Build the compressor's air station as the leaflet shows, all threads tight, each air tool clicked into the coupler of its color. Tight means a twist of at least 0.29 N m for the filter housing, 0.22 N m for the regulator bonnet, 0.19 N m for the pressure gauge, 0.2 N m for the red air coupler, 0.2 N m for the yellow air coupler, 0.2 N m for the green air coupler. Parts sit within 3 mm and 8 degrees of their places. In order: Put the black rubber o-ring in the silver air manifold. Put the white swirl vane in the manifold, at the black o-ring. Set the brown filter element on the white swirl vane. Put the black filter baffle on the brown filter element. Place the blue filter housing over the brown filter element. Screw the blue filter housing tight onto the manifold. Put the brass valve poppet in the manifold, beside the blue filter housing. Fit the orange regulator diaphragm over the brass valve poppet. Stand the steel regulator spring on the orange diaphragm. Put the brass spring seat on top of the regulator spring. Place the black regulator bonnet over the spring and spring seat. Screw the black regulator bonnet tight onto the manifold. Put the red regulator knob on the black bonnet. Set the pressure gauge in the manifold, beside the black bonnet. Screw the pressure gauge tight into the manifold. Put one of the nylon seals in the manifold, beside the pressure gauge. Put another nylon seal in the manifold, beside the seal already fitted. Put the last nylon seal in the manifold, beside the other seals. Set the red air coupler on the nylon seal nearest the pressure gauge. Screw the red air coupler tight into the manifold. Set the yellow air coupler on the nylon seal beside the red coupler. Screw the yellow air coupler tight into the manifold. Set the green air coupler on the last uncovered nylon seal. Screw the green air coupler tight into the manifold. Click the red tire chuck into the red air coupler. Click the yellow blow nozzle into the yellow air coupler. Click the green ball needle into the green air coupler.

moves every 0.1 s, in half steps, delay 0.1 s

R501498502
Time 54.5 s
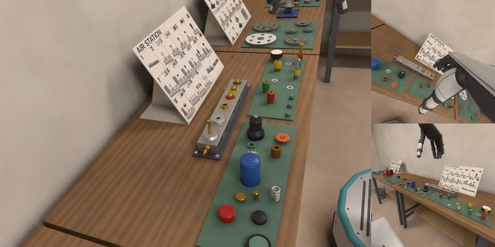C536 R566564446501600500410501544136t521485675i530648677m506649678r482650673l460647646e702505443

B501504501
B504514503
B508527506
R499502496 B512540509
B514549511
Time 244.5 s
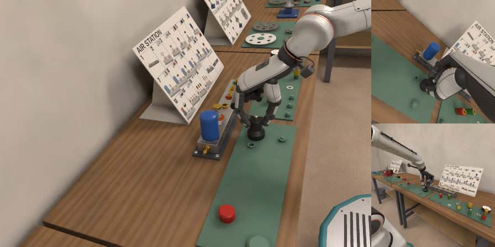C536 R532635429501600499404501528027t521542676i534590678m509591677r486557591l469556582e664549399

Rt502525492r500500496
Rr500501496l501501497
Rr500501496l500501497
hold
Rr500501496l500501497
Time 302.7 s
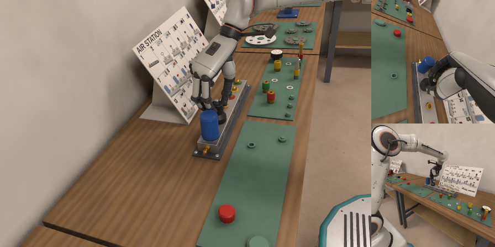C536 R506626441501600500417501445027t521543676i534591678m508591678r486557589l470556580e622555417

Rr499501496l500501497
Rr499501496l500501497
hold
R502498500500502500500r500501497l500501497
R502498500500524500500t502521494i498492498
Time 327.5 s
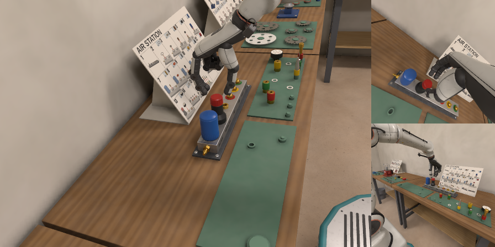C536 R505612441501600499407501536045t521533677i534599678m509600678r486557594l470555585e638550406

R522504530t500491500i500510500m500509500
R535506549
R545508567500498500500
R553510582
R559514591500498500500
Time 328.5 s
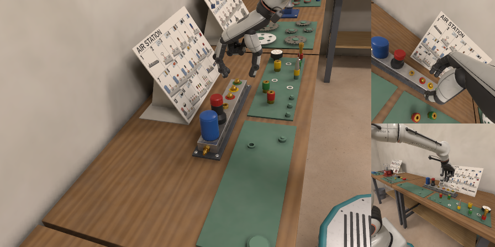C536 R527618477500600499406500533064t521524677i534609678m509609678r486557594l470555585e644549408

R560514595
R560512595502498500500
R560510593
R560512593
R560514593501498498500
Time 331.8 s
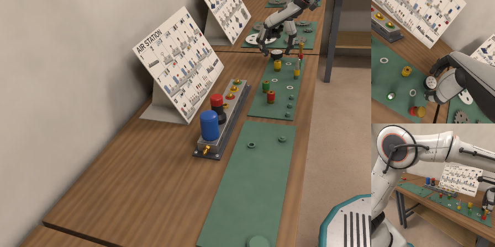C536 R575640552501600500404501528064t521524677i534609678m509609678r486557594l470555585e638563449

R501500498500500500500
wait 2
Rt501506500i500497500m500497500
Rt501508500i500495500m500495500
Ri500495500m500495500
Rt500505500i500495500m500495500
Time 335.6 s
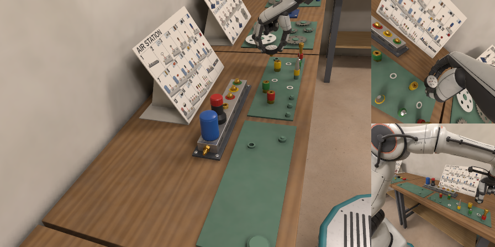C536 R565630538501600500404501528041t522536676i534599678m509599677r486560580l469559572e638558440

R438488406
R438488406
R438488404
R438486406
R439488408
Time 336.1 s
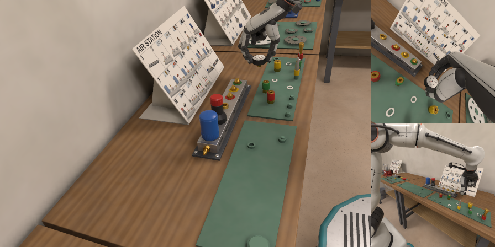C536 R549627513501600500404501529041t522536676i534599678m509599677r486560580l469559572e639552424

R438488406
R440490407
R443488409
R440488407
R440488407
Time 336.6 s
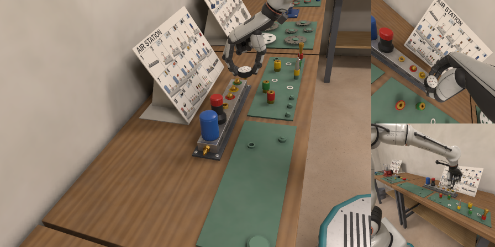C536 R532625488501600500404501529041t522536676i534599678m509599677r486560580l469559572e640550414

R441490409
R444490413
R450492420
R457500432
R467508448
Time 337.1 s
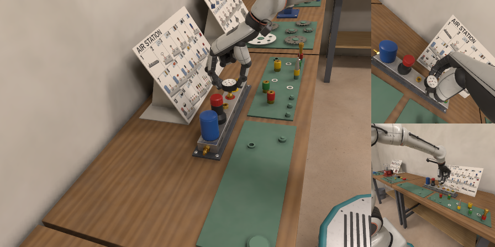C536 R516623464501600500404501528041t522536676i534599678m509599677r486560580l469559572e640550409

R482520469
R495528489
R501520498
hold
hold
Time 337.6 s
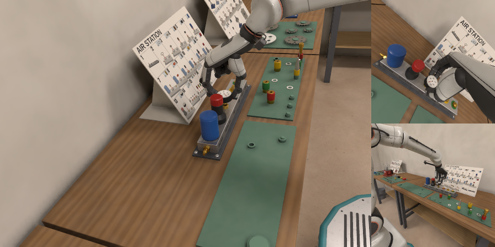C536 R512628458501600500404501528041t522536676i534599678m509599677r486560580l469559572e638550409

R502498501
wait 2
R502498501
R503498503
hold
Rt501525494i499487497r499501499
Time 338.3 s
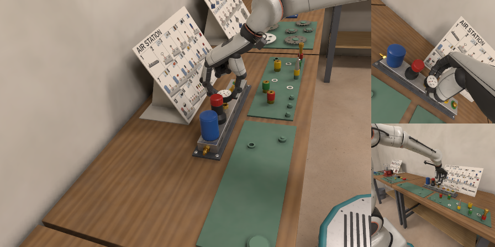C536 R513628459501600500404501528041t522536676i534599678m509599677r486560580l469559572e638550409

hold
hold
R501502498
R501504498
R500508498
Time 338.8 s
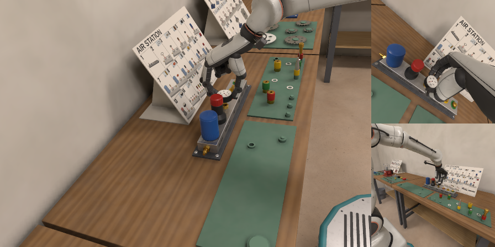C536 R513628459501600500404501528041t522536676i534599678m509599677r485561579l469559572e638550409

R500510500
R502508500
R502502500
hold
hold
R502502500500520498500t502522495i498490498m499489497
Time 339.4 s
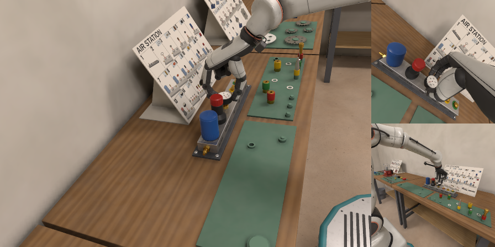C536 R512630459501600500404501528041t521536676i534598678m509598677r485561579l469559572e638550409

R502502500500542498500t502519495i499491498m500491497
R501502498500550500500t501517496i499492498m500492497
R501502498500552500500t501515497i499493499m500492498
R501502498500556498500m500493498
R500502498501558498500t502514497
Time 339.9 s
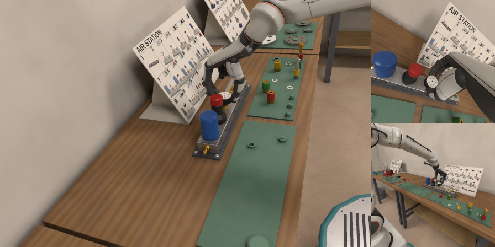C536 R512630459500600499419501559041t521536677i534598678m509599677r485561579l469559572e638550407

R500502498501560498500t502513497i499493498
R500504500501572498500
R500504500501584498500t502512498i499495499m500494499
R500502498501566498500t500506499i499498500m500498500
R500502500501532498500t499500500i500500501m500501500
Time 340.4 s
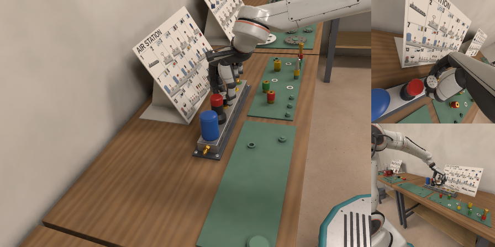C536 R512630459499600499471501596042t521535677i534598678m509598677r485561579l469559572e628552407

R500504500500510498500t500499500i500501500m500501500
Rt501499500i500502500m500502500
R502500500500474498500t501499500i500503500m500502500
R502498501500434498500t501497500i500504500m500504500
R504496501500418500500t500497500i500502500
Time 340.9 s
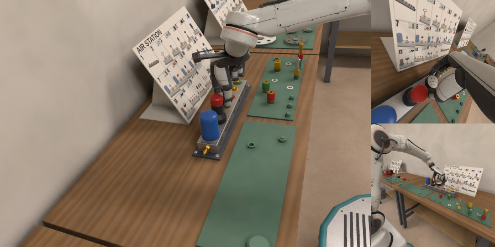C536 R512631459500600499478501598047t521533677i534601678m509601678r485561579l469559572e625553407

R504494501500428502500t500496500i500501500m500502500r500499502l500499502
R504494501499436502500t500498500m500499500r500498506l501498505
R504496501499440502500m500499500r500498505l502496506
R503496503499446504500i499500500r500498509l501498507
R503496503499450504500
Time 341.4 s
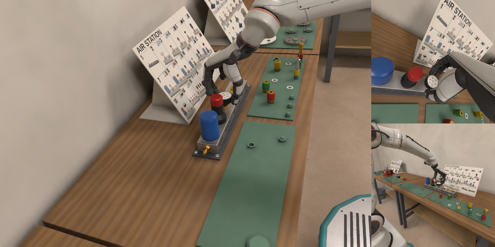C536 R512631459503600500422502563053t521529677i534603678m509603678r485559585l469557577e637550407

R503496503499450502500r500499506l500500504
R502496501499450502500
R500496502499450502500r500500503l501500502
R500498502497450503500l501500502
R500498502497448503500
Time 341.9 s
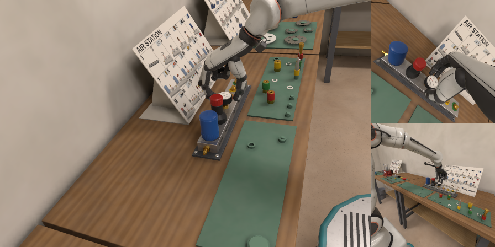C536 R512630459502600501402502520053t521529677i533603678m509603678r486557593l469556583e637550410

R502496501498448500500
R502496501498442500500
R500498502498432500500
R501498504498432500500t500503500i500497500m500498500
R500498502496452499500t500506500i500495500m500495500
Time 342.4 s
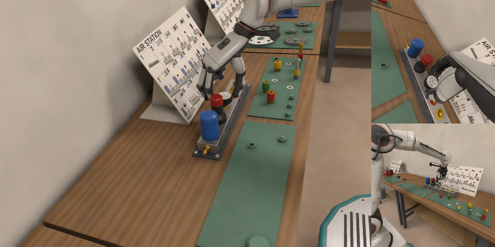C536 R512630459501600502406501466053t521529677i533603678m509603678r486557594l470556584e628553418

R502498500496480499500i500495500
R502498500498494499500t500505500i500495500m500495500
Rt501504499i500498499m500499499
R502500500500524500500t501514497i499493498m500495498r500500496l500500497
R502500500500556500500t502522494i499489497m500491497l501500496
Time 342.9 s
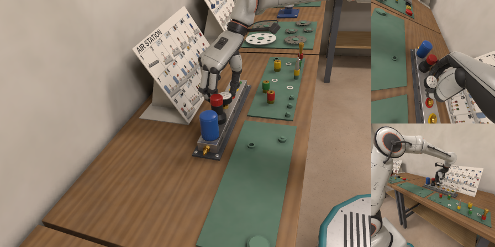C536 R512630459501600501416501445044t521534677i534599678m509599678r486557594l470556584e622556423

R503498497500570500500t502522494r500500496l501501496
R501498498500564502500i499488497m500490497r500500496l501501496
R501496498502558501500r500500496
R503498497502554501500i498489498r500501496l501501497
R503498497502554501500t503521495r500501496l500501497
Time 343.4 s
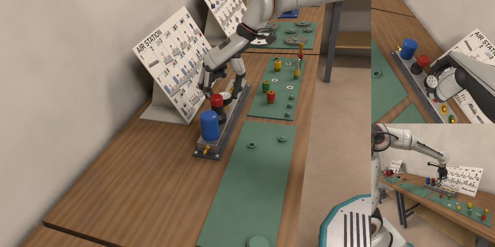C536 R512630459502600499400502497041t521536676i534598678m509598677r486557587l470557578e633551413

R501498498502552500500
R501498498502550500500r500501496l500501497
R501498498502550500500
R501498498502550500500t502519496m499491498r500501497l500501498
R500498498502552500500m499492498r499502498l500501498
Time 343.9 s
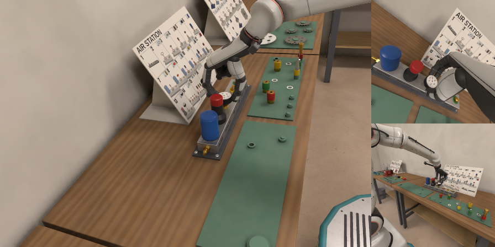C536 R512630459501600499411502545041t521536676i534599678m509598677r486558582l469558574e638550408

R500498498502554500500t502518496i499490498
R500498498501558498500r499502499
R500498498501562498500t503517496i499491498m500493498
R500498498501576498500r500501499
R500498498501584498500t502512498i499493499m500495499
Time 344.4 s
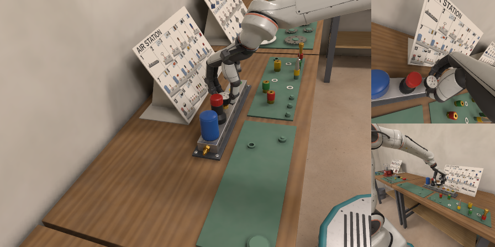C536 R512630459500600498446502584042t521535676i534598678m508598677r485561580l469559572e634550407

R500498498501558498500t500504499i500498499m500498499
R498498500501522498500t499500500i500501500m500501500r500499500
R500498500500506498500t500499500m500501500
R500498500500498498500t501499500i500502500m500502500
R502500500500464500500t501498500i500503500m500502500
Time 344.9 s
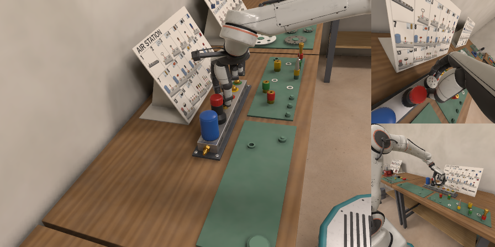C536 R512630460500600499486501599045t519533677i534599678m508599678r486560580l469559572e624553407

R502500500500428500500t501497500i500504500m500504500r500501500
R504496501500422502500m500503500r500500501l500500501
R504496501500430502500r500500504l500500504
R504496501499438502500r500498505l500498504
R504496501499442502500t501499500r500498509l501497507
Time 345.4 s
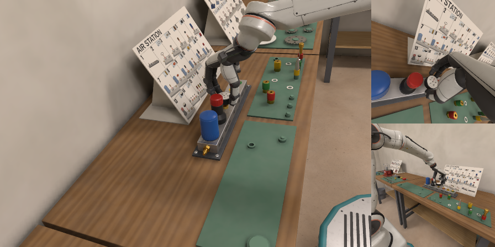C536 R512630459502600500437502577052t521530676i534604678m508603678r486560581l468559573e635550407

R502496501499446502500l501499504
R502498501499448502500r500500505l502497505
R503498503499450504500r500500503l501498504
R505498503499450502500m501500500r500500503
R502498501499450502500l500500502
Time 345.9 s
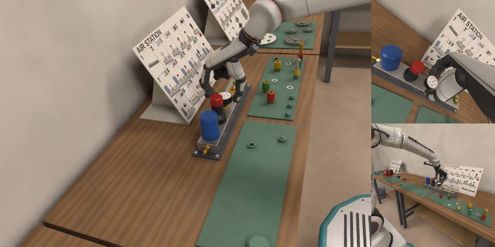C536 R512630459502600501407502536053t521529676i534604678m508603678r486558591l470555582e638550409

R500498502497450503500r500499502l500501502
R502498501496448501500
R502498501498446500500
R500498500498440500500
R500500500498432500500
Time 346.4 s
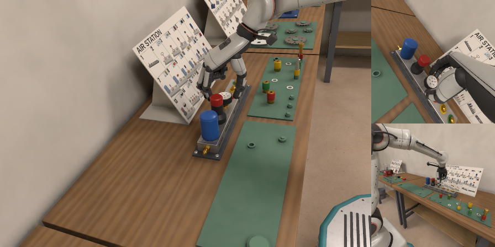C536 R512630459501600501401502487053t521529676i534604678m509603678r486557594l469555585e632552414

R502500501496436501500t500503500i499496500m500497500
R502498501496460499500t500505500i499495500m500495500
R502498501498484499500i500495500
R502498500498494499500t500504500i500495500m500495500
R502498500498504499500t500504499i500497499m500498499r500500499
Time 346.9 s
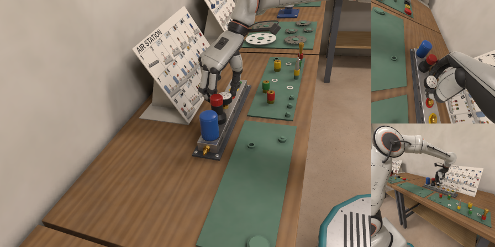C536 R512630459501600501416501446046t522533677i534600678m509599678r486557594l469556585e622556423

R502500500500532500500t501515497i499493498m499494498r500500496l501501497
R502500500500558500500t502524494i498489497m499490496l501501496
R501498498500568502500t502524494m499489497r500500496
R501498498500564502500t502524494i499487497m500488496r500500496l501501496
R501498498502558501500t502523494m500489497r500500496
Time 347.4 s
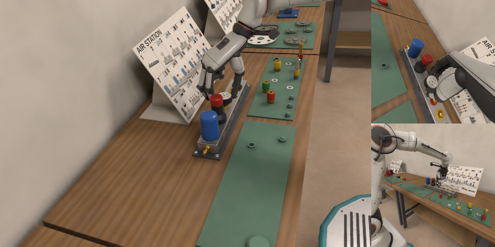C536 R512630459502600500402502478041t521535676i533598678m509598677r486557590l470557581e629553417

R501498498502554500500i499488498r500501496l501501497
R501498498502552501500t502522495i498489498m500490497r500501496l500501497
R501498498502552501500t502521495r500501496l500500497
R501498498502550500500t502520495i498490497m500491497r499501496l500501497
R501498498502550500500t502519496i499491498r499501497l500501497
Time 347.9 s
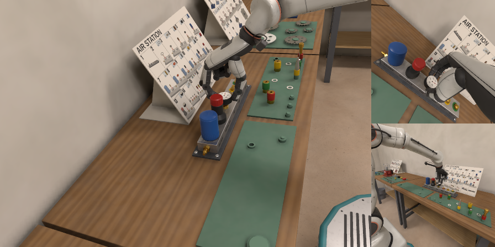C536 R512630459501600499404501529041t521535676i534598678m509598677r487558584l470558576e637550409

R501498498502550500500t502518496m499492498r499502498
R501498498502554500500r500502498l500501498
R501500498502556500500t502517496r500502499
R500500498502556500500r500502499
R500498500501564498500i498491498
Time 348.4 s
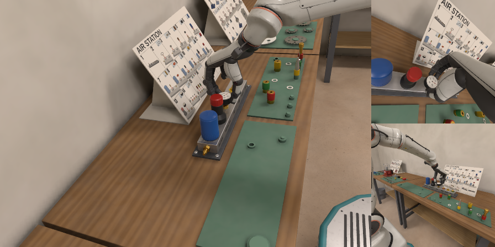C536 R512630459500600498430501571042t521535676i534598678m508598678r486560580l469560572e637550407

R500500500501580498500
R500500498501580498500t501511498i499494499m500495499
R500498498501548498500t500503500i500499500m500499500
R500500500501518498500t500499500i501500500m500501500r500499500
R502500500500506498500t500499500i500501500m500501500
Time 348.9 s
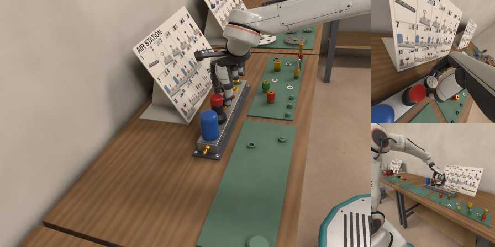C536 R512630459499600499483501599043t520534676i534598678m508598678r486561579l469560572e625553407

R502500500500492498500t501499500i500502500m500502500
R502500500500454498500t501498500i500503500m500503500
R502498501500422500500t500497500i500504500m500504500r500501500
R504496501500422502500t500497500i500503500m500502500r500500501l500499501
R504496501499434502500m500501500r500498506l501498505
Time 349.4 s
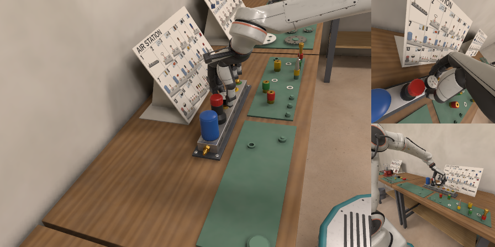C536 R512631459502600499455502589050t521531677i534602678m508602678r486560580l469560572e631551407

R504496501499438502500r500498505l500498504
R502496501499442502500r500498509l501498507
R502496501499446504500l500499505
R502496501499450504500m501501500r499499506l500501504
R503496503499450502500l500500502
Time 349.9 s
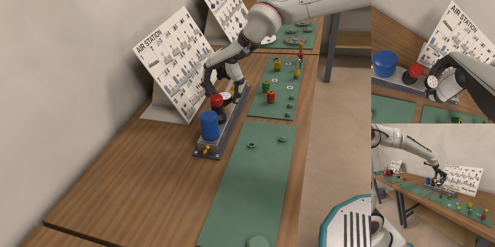C536 R512631459502600500414502551053t521529677i534604678m508603678r486557589l469557580e638550408

R503498503499450502500r500500503l500500502
R502498501499450502500
R502498501498450500500l501499502
R500498502496448501500
R500498500496444501500
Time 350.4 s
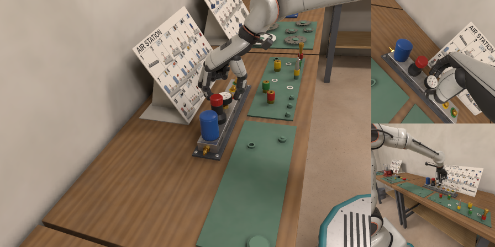C536 R512630459502600502400502505053t521529677i534604678m509604678r486557593l469557583e635551412

R502498500498438500500l501499501
R502498501498432500500
R500500502496440501500t501505500i500494500m500495500
R500500502496466499500
R502498500498488499500i500494500m500495500
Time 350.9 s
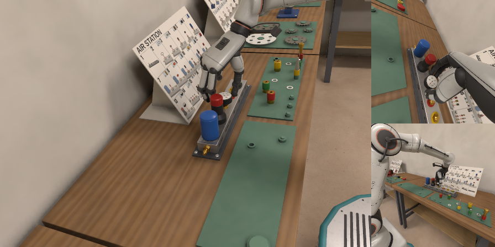C536 R512630459500600502413501450051t521530677i534602678m509603678r486557594l470555585e624555421

R504498499498496499500t500499500i499500500m500495500
Rt500508499i499495499m500496499r500500499l500500499
R502498500500498500500t501518496i499490498m499492497r500500496l500500496
Rt502524494i499487497m499489496l501500496
Rt502520495r500500496l501501496
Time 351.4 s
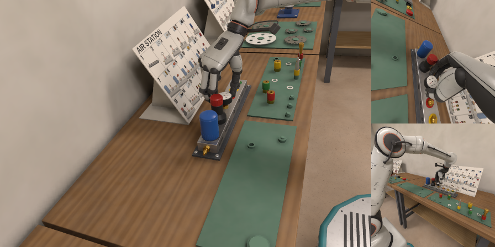C536 R513630459501600501417501445042t521535676i534598678m509598678r486557592l470555583e622556423

Rr500500496l501501496
Rt501518496r500500496
Rt501517496i498489498m500491497r499501496l500501497
R502496500t501516497i499490498r499501496l500501497
Rt501515497r500501496l500501497
